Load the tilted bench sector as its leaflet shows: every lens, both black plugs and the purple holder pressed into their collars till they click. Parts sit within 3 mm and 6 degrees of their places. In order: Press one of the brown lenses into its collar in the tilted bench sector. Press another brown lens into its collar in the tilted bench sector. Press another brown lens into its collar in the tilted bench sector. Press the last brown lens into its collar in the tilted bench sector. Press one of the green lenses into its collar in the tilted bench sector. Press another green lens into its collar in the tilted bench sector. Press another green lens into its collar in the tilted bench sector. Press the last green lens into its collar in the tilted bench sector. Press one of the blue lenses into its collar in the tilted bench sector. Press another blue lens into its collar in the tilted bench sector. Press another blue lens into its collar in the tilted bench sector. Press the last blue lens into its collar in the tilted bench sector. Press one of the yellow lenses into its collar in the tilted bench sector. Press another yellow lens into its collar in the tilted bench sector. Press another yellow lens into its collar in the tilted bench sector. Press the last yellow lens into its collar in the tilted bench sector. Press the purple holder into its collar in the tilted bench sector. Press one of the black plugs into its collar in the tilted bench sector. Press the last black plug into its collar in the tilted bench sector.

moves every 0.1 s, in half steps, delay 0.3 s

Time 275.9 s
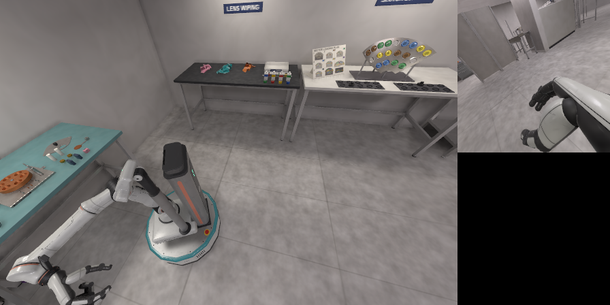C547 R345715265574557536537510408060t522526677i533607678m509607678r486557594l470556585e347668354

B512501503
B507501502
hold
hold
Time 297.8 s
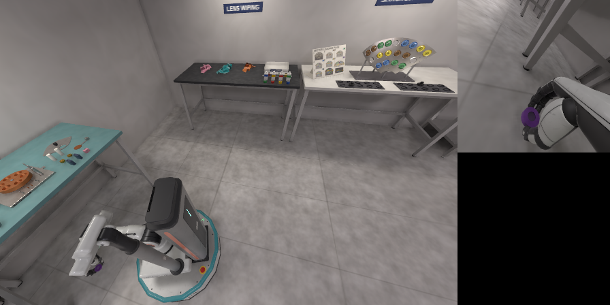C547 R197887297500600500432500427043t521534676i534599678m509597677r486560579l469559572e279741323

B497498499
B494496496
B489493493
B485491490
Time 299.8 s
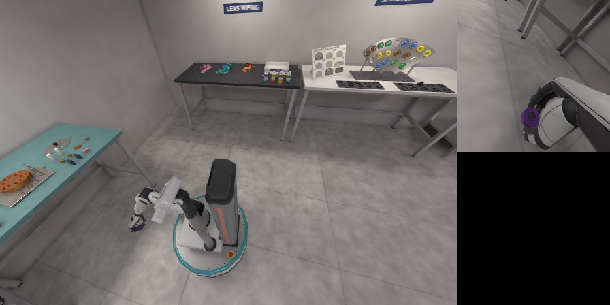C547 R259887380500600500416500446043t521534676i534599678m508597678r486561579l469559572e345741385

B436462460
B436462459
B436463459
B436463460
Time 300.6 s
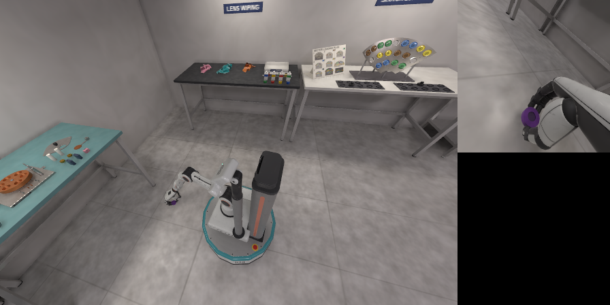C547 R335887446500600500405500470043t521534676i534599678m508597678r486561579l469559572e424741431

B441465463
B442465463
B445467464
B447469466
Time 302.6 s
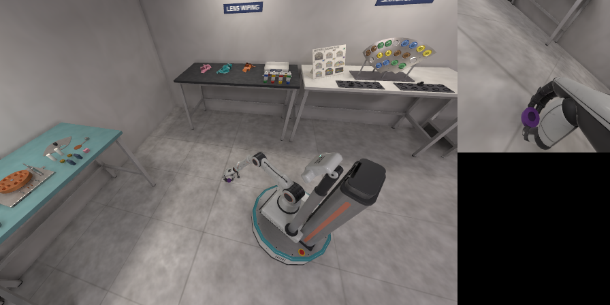C547 R480887505500600500400500509043t521534676i534599678m508597678r486561579l469559572e550741456

B499488493
B499482490
B499478487
B499474485
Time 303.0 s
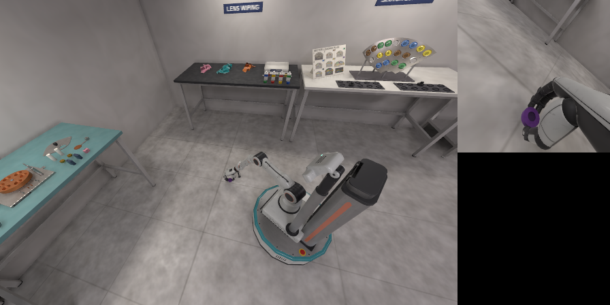C547 R483887507500600500401500510043t521534676i534599678m509597678r486561579l469559572e554741458

B499469482
B498465479
B497460476
B497456474
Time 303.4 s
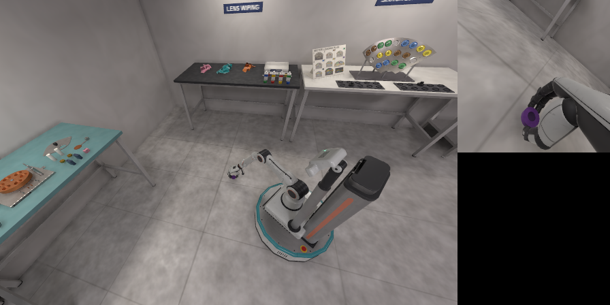C547 R497887519500600500401500515043t521534676i534599679m509597678r486561579l469559572e567741468

B497452472
B497449470
B496446468
B496443466
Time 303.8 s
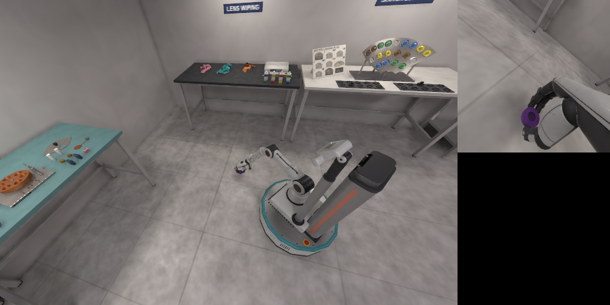C547 R523887539500600500402500522043t521534676i534599679m509597678r486561579l469559572e590741484

B496439464
B496436463
B495434461
B494432459
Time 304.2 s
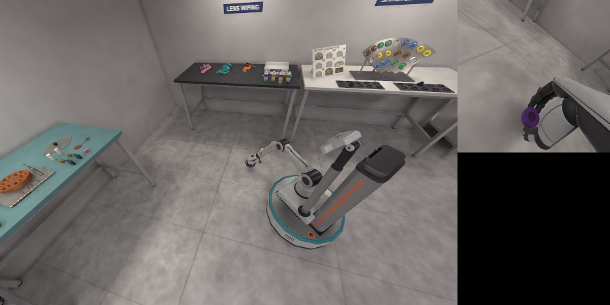C547 R554887559500600500405500530043t521534676i534599679m509597678r486561579l469559572e612741497

B494430458
B495428458
B495428458
B494426456
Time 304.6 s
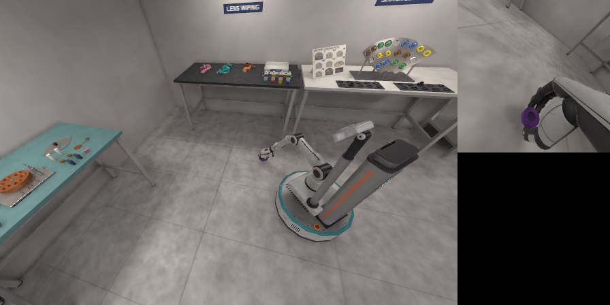C547 R605887586500600500410500543043t521534676i534599679m509597678r486561579l469559572e660741518

B494425456
B494427457
B494428457
B494427457
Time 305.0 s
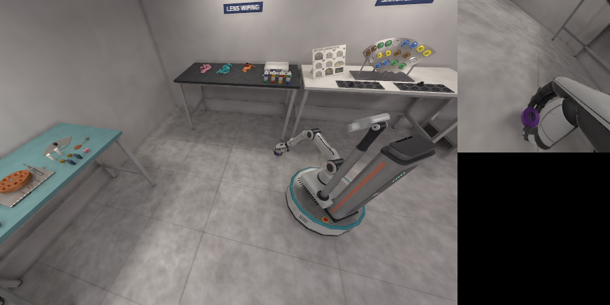C547 R660887605500600500416500555043t521534676i534599679m509597678r486561579l469559572e705741530

B494427457
B495429458
B495431459
B495432460
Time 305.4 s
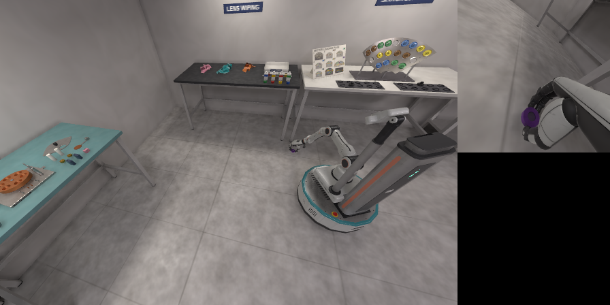C547 R708887615500600500423500564043t521534676i534599679m509597678r486561579l469559572e739741535

B495435462
B495437462
B495439463
B496442466
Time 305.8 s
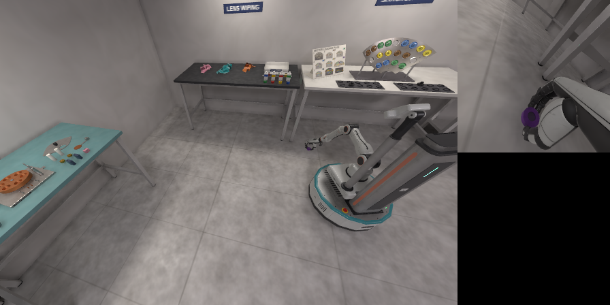C547 R763887620500600500432500573043t521534676i534599679m509597678r486561579l469559572e783741537

B497445468
B497449470
B497453472
B497457474
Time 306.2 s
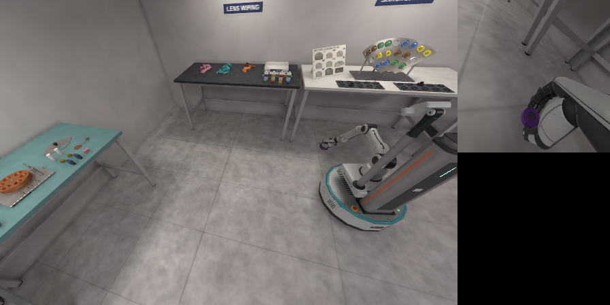C547 R810887619500600500440500580043t521534676i534599679m509597678r486561579l469559572e821741534

B497461477
B498465480
B498470482
B499474484
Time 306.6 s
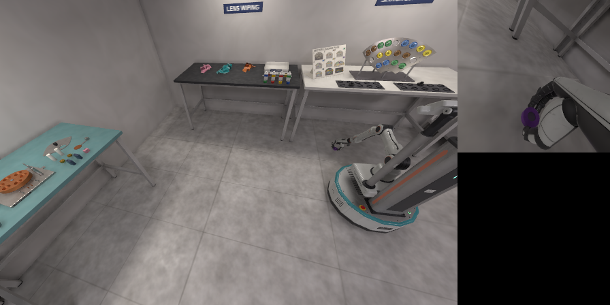C547 R847887614500600500448500585043t521534676i534599679m509597678r486561579l469559572e851741528

B499479488
B499484491
B499489493
B500494496
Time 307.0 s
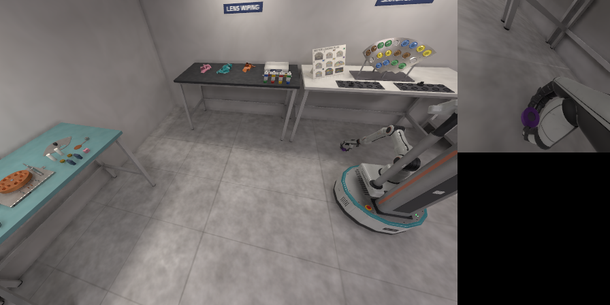C547 R871887609500600500453500588043t521534676i534599679m509597678r486561579l469559572e870741523

hold
hold
R499476494
R498452486
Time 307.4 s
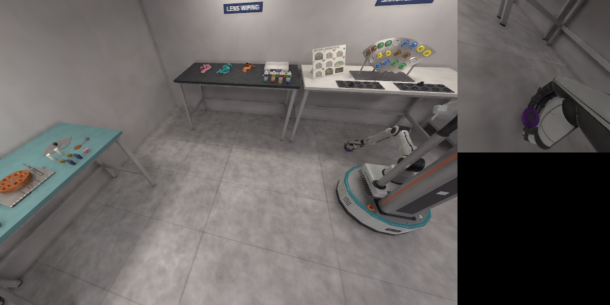C547 R880887607500600500454500589043t521534676i534599679m509597678r486561579l469559572e877741521

R495428479500498500500
R491416466
R489410454
R487414443499498502500
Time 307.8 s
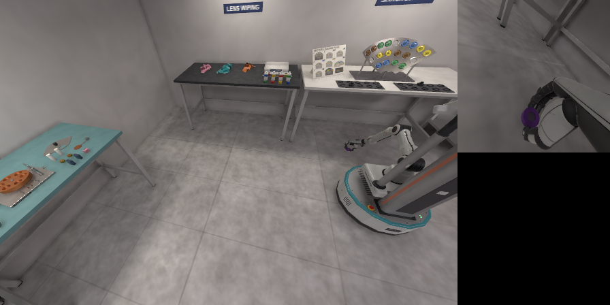C547 R880882606500600500455500589043t521534676i534599679m509597678r486561579l469559572e877736520

R486420432497496500500
R484426424
R484424428496498502500
R484420434496496502500
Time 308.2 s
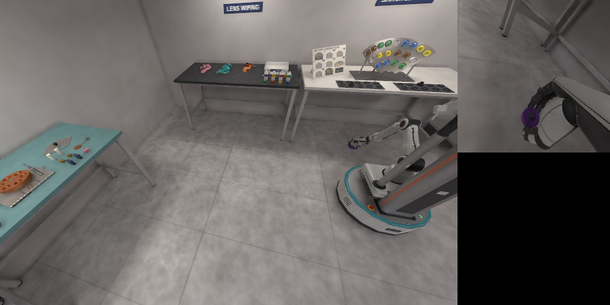C547 R878864597501600502453499588043t521534676i534599679m509597678r486561579l469559572e875716514

R485414439
R487412443
R489408447496498502500
R490408450496496502500
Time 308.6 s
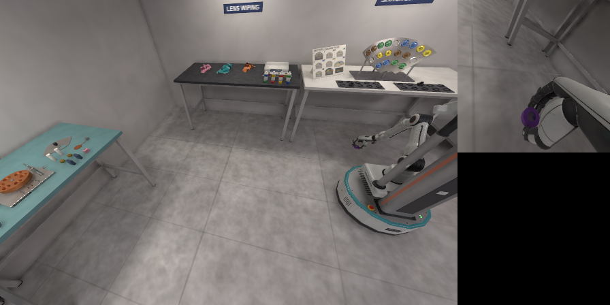C547 R875847581501600501452499588043t521534676i534599679m509597678r486561579l469559572e872697502

R491406456
R491404461497496500500
R492400467
R494398471
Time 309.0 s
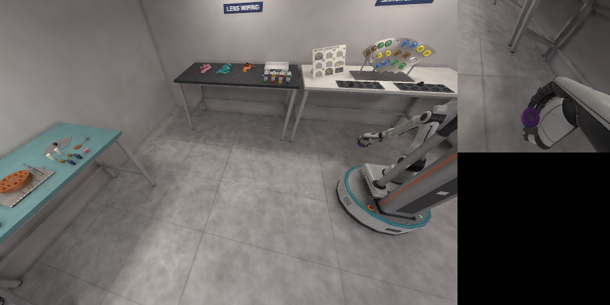C547 R872827570501600501450499587043t521534676i534599679m509597678r486561579l469559572e866681486

R495396476496498502500
R497396480
R499396484496498502500
R498394486497496500500
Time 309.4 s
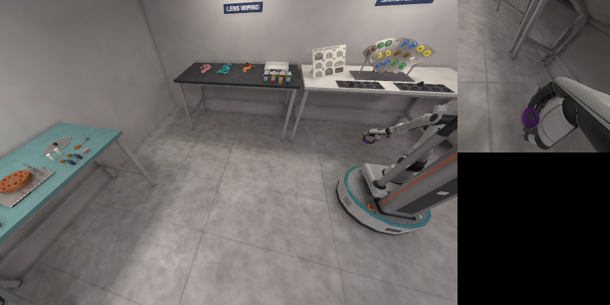C547 R870803561501600502449499586043t521534676i534599679m509597678r486561579l469559572e857669464

R498392489
R499394492497498500500
R499394492
R499392492497498500500
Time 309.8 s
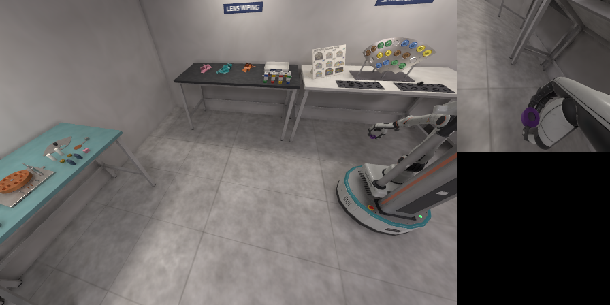C547 R869780558501600501447499585043t521534676i534599679m509597678r486561579l469559572e850665450

R500392493497496500500
R501394496
R500392497499498502500
R500392497499498502500
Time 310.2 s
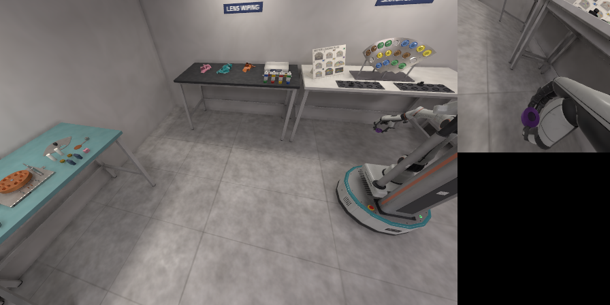C547 R869757556501600501446500584043t521534676i534599679m509597678r486561579l469559572e846665441

R502392497497498500500
R502392497497498500500
R501394498
R500400500499498502500
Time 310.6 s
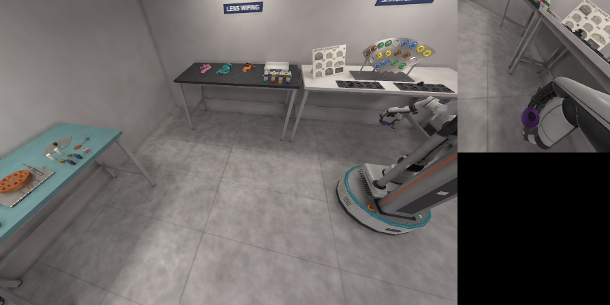C547 R869737555501600501444499583043t521534676i534599679m509597678r486561579l469559572e844665438

R500410500
R502426501
R503458500
hold
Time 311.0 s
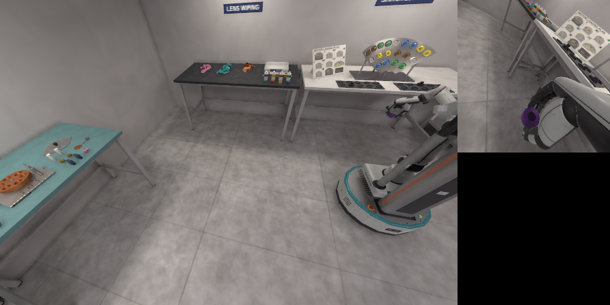C547 R869715555500600501443500582043t521534676i534599679m509597678r486561579l469559572e845665439

R500498500500498500500
R500498500
hold
hold
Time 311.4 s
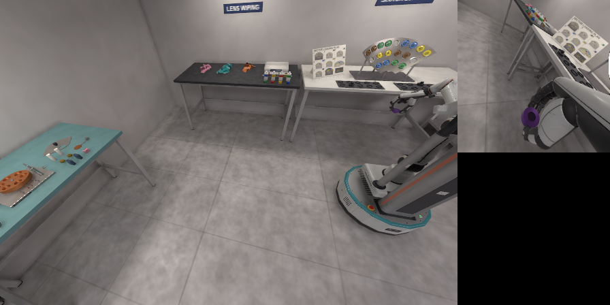C547 R869705555500600500443500582043t521534676i534599679m509597678r486561579l469559572e846665441

hold
R501500498t503519496i498488497
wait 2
R501498498
hold
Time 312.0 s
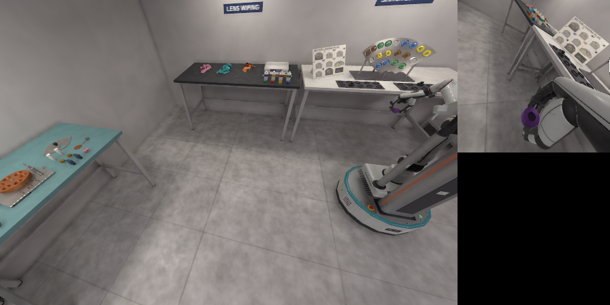C547 R869705555500600500442500582043t522534676i534599678m509597678r486561579l469559572e846665441

hold
R501496498
R501488498e502490501
R500476500e502476501
R500466500e500466500
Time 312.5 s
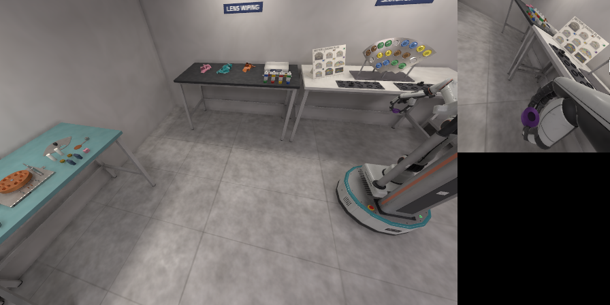C547 R869705555500600500442500582043t522534676i534599678m509597678r486561579l469559572e846665441

R498458499e502462501
R500448497e500460503
R501448498e500458503
R501454498e500458503
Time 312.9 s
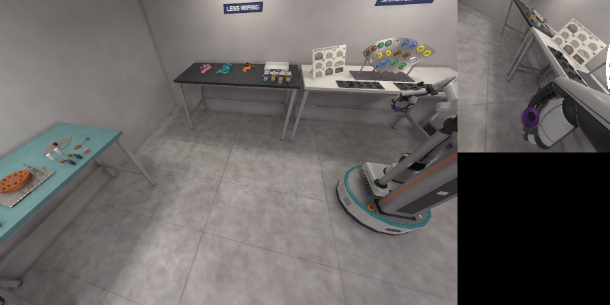C547 R869698555500600500442500582043t522534676i534599678m509597678r486561579l469559572e846658442

R500456500e502458501
R500458500e502460501
R501462498e500460500
R501460498e500460500
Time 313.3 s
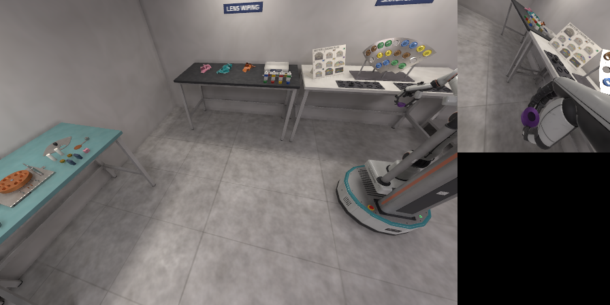C547 R869687555500600500442500582043t522534676i534599678m509597678r486561579l469559572e846649442

R501458498e500460500
R498458499e500460500
R498458499t501519496e500460500
R500458500e502460501
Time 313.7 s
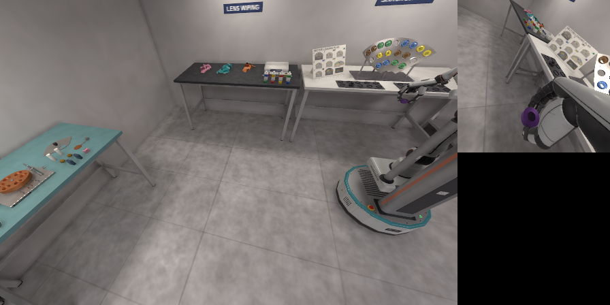C547 R869680555500600500442500582043t522534676i534599678m509597678r486561579l469559572e846642442

R501460498e502460501
R501460498e500460500
R501460498e500460500
R501460498e500460500
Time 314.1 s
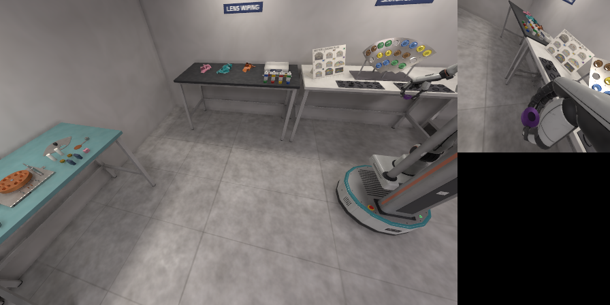C547 R869670555500600500442500582043t522534676i534599678m509597678r486561579l469559572e846631442

R500458497e500460500
R498460499e500460500
R500468500e500460500
R501480498e498470499
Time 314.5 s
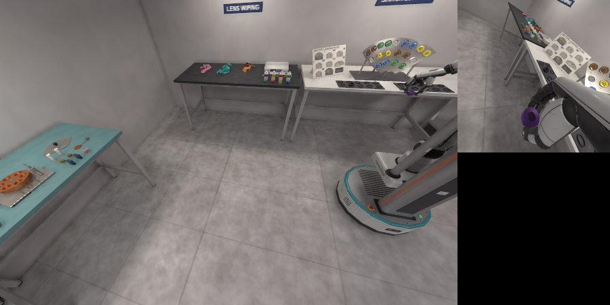C547 R869661555500600500442500582043t522534676i534599678m509597678r486561579l469559572e846623442

Re498486499
hold
hold
hold
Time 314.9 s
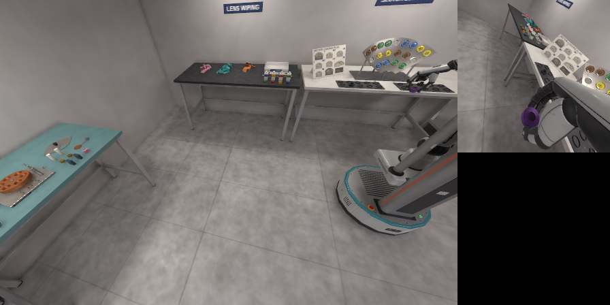C547 R869657555500600500442500582043t522534676i534599678m509597678r486561579l469559572e846616441

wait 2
B506499500
B517499499
B528500499
B539500499
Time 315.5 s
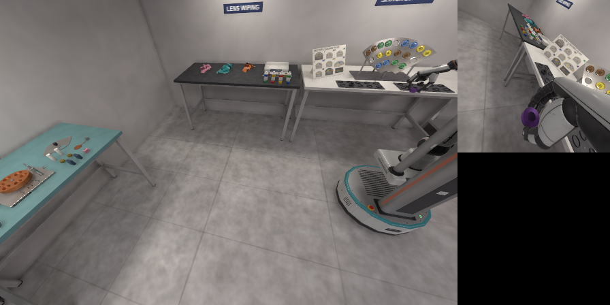C547 R869657555500600500442500582043t522534676i534599678m509597678r486561579l469559572e846616442

B548499499
B555498498
B560499498
R500498500 B564499498
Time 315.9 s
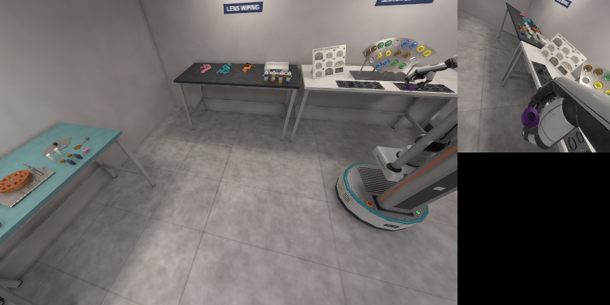C547 R873657568500600501443500582043t522534676i534599678m509597678r486561579l469559572e850616458

B564499498
B564499498
B560499498
B555499498
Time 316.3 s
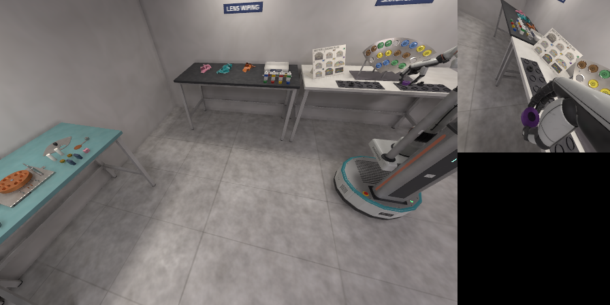C547 R881657594500600500443500582043t522534676i534599678m509597678r486561579l469559572e858616484

B547499499
B537499499
B527499499
B516500499
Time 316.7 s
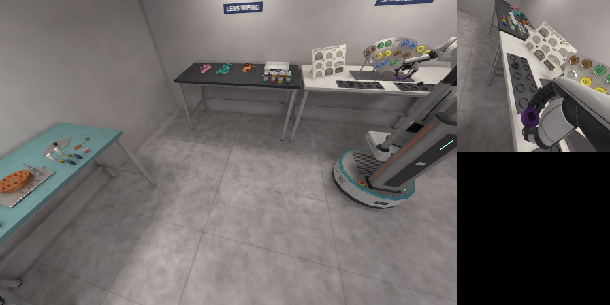C547 R888657616500600500444500583043t522534676i534599678m509597678r486561579l469559572e863616503

hold
hold
hold
hold
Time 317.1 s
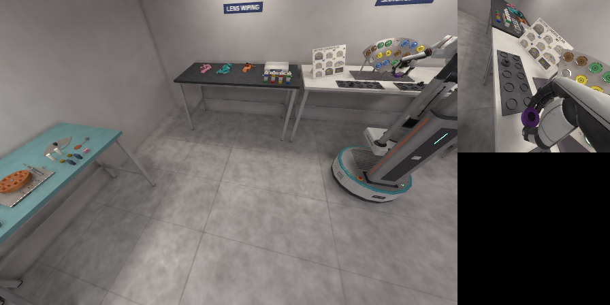C547 R892657628500600500444500583043t522534676i534599678m509597678r486561579l469559572e867616515

R500476500503500500500
R502452501506502499500
R508430513514504498500
R515422531524506498500
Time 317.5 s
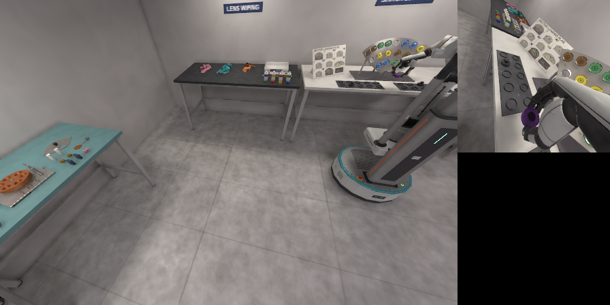C547 R891657628500600500444500583043t522534676i534599678m509597678r486561579l469559572e866616515

R518422546530506497500
R523428557534506495500
R524438562535508496500
R524444562536510495500
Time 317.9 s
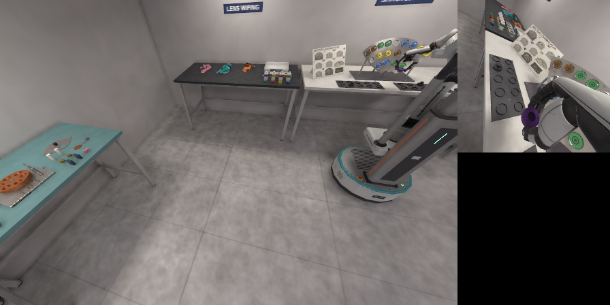C547 R893641633502599513446490584043t522534676i534599678m509597678r486561579l469559572e867617516

R525452563536508495500
R524458565538508496500
R526462566538508496500
R524464565539508494500
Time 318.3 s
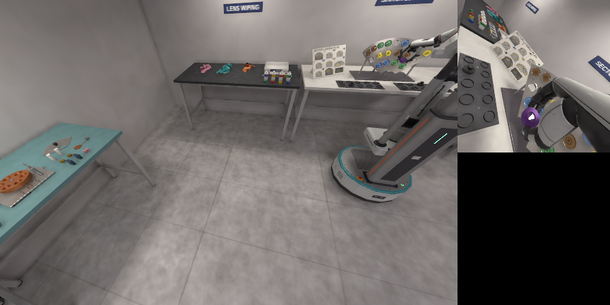C547 R899628648506593537450471582043t522534676i534598678m509597678r486561579l469559572e868617518

R526468566539510494500
R524470568538510496500
R524474572538508496500
R527478577539508494500
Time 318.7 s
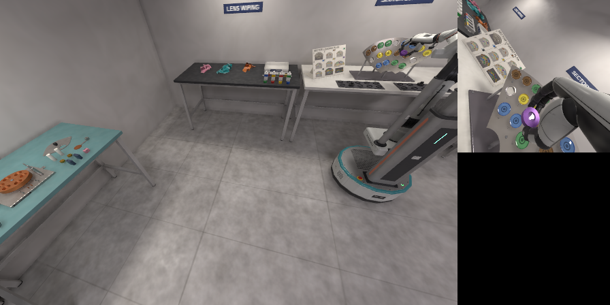C547 R904620662511582556453454576043t522534676i534598678m509597678r486561579l469559572e869617519

R528480583539510494500
R530482587538510496500
R529492589534508495500
R528500583531508495500t500519496m499494499
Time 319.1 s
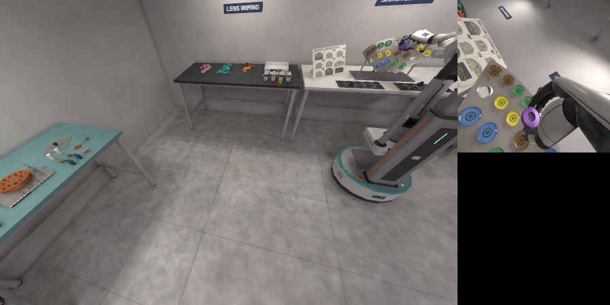C547 R910612682518562577456435562043t522534676i534598678m509596678r486561579l469559572e872618526

R521506565522506497500
R515508544
R507504520507500498500
R501498506506500499500
